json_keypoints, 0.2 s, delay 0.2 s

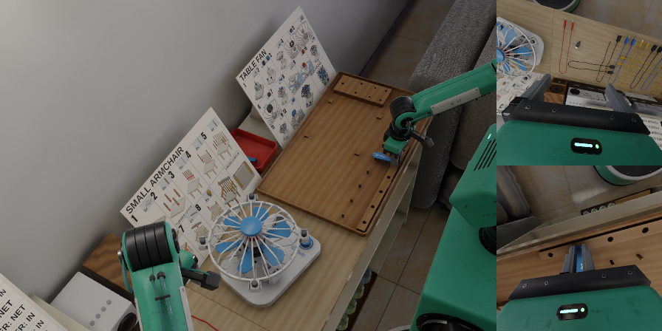R 353 -490 36, 0 1 -100, 15 99 0, 11. L 537 334 429, 0 0 -100, 0 100 0, 110. Base. Camera 140 598 1322, 37 -53 -76, -87 -47 -10
{"right": {"points": [353.5, -490.3, 156.2, 350.7, -505.0, 36.1, 355.5, -474.4, 36.2]}, "left": {"points": [537.0, 333.6, 548.6, 536.7, 398.6, 428.6, 536.8, 268.6, 428.6]}, "base": [0.0, 0.0, 0.000]}

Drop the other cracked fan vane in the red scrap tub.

{"right": {"points": [354.5, -490.0, 180.7, 352.2, -503.5, 60.6, 356.5, -475.9, 60.7]}, "left": {"points": [537.1, 333.6, 548.6, 536.8, 398.4, 428.5, 536.9, 268.4, 428.6]}, "base": [0.0, 0.1, 0.000]}
